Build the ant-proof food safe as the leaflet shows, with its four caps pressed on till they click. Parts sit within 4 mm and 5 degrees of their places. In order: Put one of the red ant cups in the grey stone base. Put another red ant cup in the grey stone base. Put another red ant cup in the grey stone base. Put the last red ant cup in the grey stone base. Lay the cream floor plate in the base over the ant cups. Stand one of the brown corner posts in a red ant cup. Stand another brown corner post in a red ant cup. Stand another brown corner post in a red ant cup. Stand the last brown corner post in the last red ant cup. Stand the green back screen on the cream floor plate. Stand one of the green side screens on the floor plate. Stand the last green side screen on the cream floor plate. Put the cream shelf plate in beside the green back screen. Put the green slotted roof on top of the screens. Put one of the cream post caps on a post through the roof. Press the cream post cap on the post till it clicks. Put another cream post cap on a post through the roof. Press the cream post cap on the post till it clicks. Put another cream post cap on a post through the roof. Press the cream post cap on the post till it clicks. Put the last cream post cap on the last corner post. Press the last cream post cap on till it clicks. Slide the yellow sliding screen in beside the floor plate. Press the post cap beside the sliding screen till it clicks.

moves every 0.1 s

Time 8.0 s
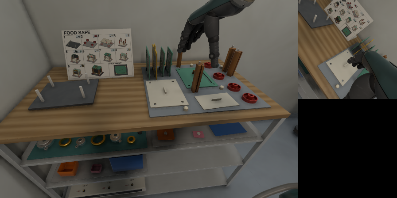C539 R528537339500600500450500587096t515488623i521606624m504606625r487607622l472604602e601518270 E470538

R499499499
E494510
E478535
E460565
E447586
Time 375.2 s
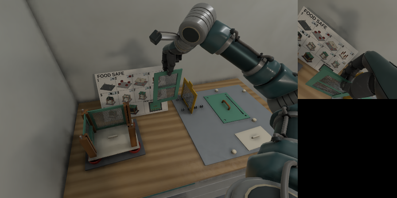C545 R522578366500600500477500597001t515539624i524553625m507555625r490543556l478541551e593565306 E474544

E579521
E554514
hold
hold
hold
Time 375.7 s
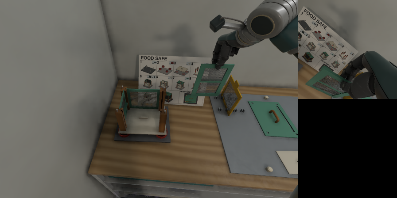C549 R559576355500600500505500600001t515539624i524553625m507555625r490543556l478541551e611563277 E490548

hold
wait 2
R496499498500498500500
R494500499500495500500i497490496m499492496
R490500500500491500500
R488499500501489500500
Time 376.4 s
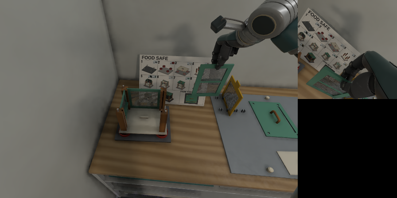C549 R558576355501600500501500600001t515539624i523554625m507555625r490543556l478541551e611564277 E490548

R486499500501487500500
R485499500501486500500
R485500500500486501500
R485500500500487501500
R486500500500487500500
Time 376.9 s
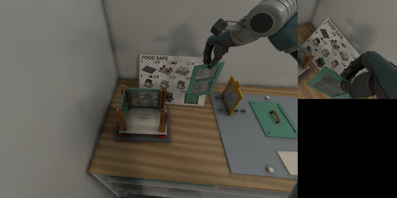C549 R551577355500600501478499597001t516539624i523554626m507554625r490543556l478541551e610565279 E490548

R486499499501486500500
R485499499501486501500
R485500499500486501500
R485500500500486500500
R485499500501486500500
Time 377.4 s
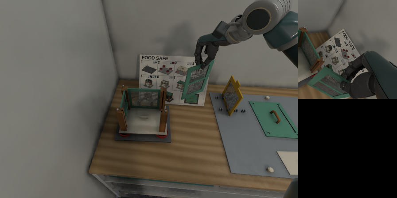C549 R544577356499600501453499588001t516539624i523554626m507554625r490543556l478541551e607566282 E490548

R484499500501487500500
R485499499500487500500
R485500500500486500500
R486500500500486501500
R486500500501486501500t502517494i499490496
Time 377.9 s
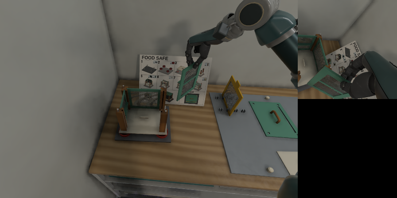C549 R537577357498600501433498574001t516539624i523554626m507554625r490543556l478541551e604568287 E490548

R485499499501487500500
R485499499500487500500
R485499500500486500500
R485500500500486500500
R485499499501486501500
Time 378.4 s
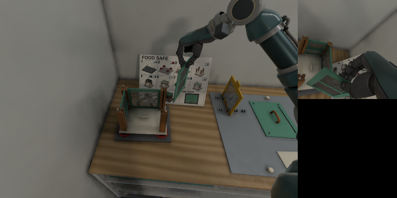C549 R530577357498600501417497555001t516538624i525553625m507555625r490543556l478541551e599570293 E490548

R486500499501487500500
R486500499500487500500
R486500499500486500500
R485500500500486501500e489500511
R485500500501486500500
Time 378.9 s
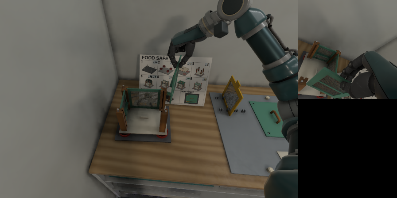C549 R523577358496600501406496534001t516538624i525553625m507555625r490543556l478541551e593571298 E490548

R486500500501487500500
R486500500500487500500
R487500500500488500500
R489499500500489500500
R491500499500491500500
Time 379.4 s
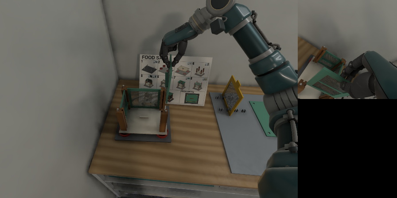C549 R517577358496600501401496512001t516538625i525553625m507555625r490543556l478541551e587571304 E490548

R494502499500494500500
R496505498500497500500
R498507498
R498508498
R499508498
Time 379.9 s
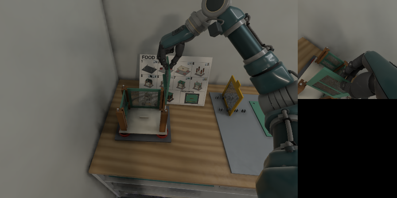C549 R515580359496600501400496506001t516538625i525553625m507555625r490543556l478541551e585573305 E490548

R498508498
R498508499
R498507499
R499504498
R499501498501500500500
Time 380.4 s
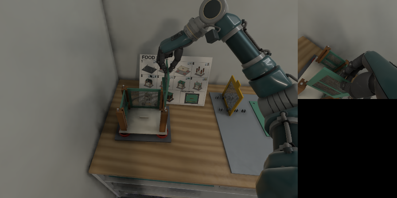C549 R515584358496600500400496507001t516538625i525553625m507555625r490543556l478541551e586574304 E490548

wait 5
R499500499
hold
hold
hold
hold
R499500499
R499501499500501500500
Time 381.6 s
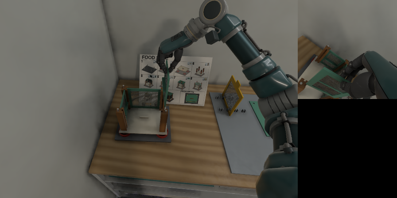C549 R515584359496600501400496507001t516538625i525553625m507555625r490543556l478541551e586575304 E490548

R499502499
R500502499501502499500
hold
R499502499
R498503499
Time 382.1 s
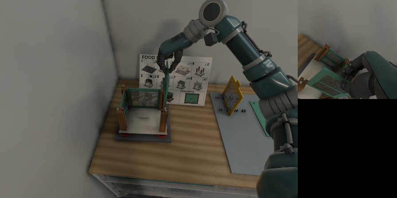C549 R515585359497600502400496509001t516538625i525553625m507555625r490543556l478541551e586575303 E490548

R498504499
R499504498
R499504498
R499503498
R499502498
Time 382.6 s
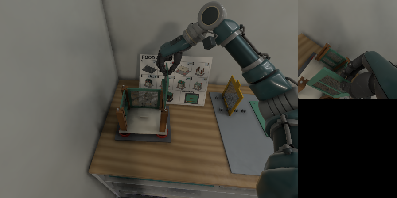C549 R515588359497600502400496509001t516538625i525553625m507555625r490543556l478541551e587576303 E490548

hold
hold
hold
R499499498500501500500
hold
R499500498
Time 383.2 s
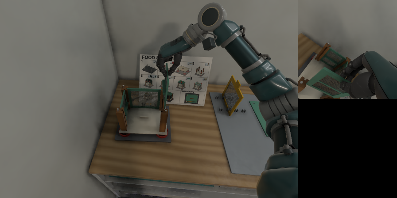C549 R515588359497600502401496509001t516538625i525553625m507555625r490543556l478541551e587576303 E490548

R499501499t503518493i497491496
R500502499
R500502499
R499502498
R499502498
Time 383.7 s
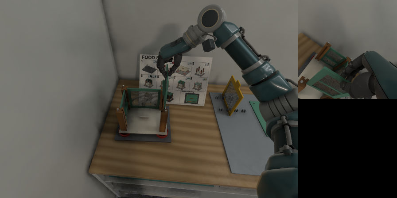C549 R515589359497600502401496510000t516539624i524554625m507555625r490543556l478541551e587577302 E490548

R499503498
R499503499
hold
hold
R499500499
R499499499
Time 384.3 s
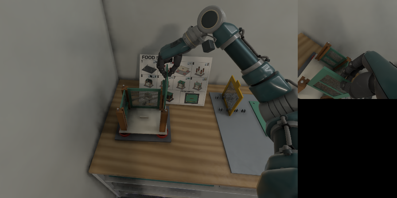C549 R515590359496600502401496510000t516539624i524554625m507554625r490543556l478541551e587577303 E490548

R499498499
R499496498
R498494497
R498493497
hold
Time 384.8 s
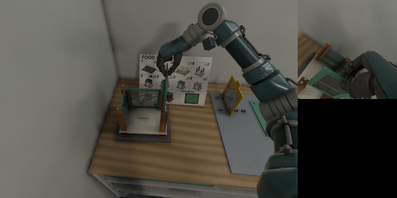C549 R515588359497600502401496510000t516539624i524554625m507555625r490543556l478541551e587576303 E490548

hold
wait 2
R499500499500499500500
R499501499500498500500
R499501500500498500500
hold
